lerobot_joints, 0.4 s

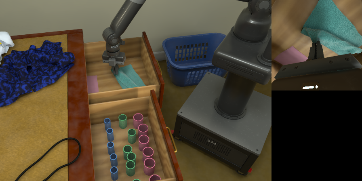R joints -21 70 25 78 -35 41 -53, 574 395 48, -3 -1 -100, -93 -38 4, 3. Camera -87 1171 977, 39 -57 -73, -83 -56 0
{"j1.pos": -21.4, "j2.pos": 70.1, "j3.pos": 24.5, "j4.pos": 78.2, "j5.pos": -35.5, "j6.pos": 41.4, "j7.pos": -53.0, "grip.pos": 3}

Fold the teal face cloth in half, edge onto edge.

{"j1.pos": -18.4, "j2.pos": 67.0, "j3.pos": 26.9, "j4.pos": 83.7, "j5.pos": -41.1, "j6.pos": 39.8, "j7.pos": -66.2, "grip.pos": 0}
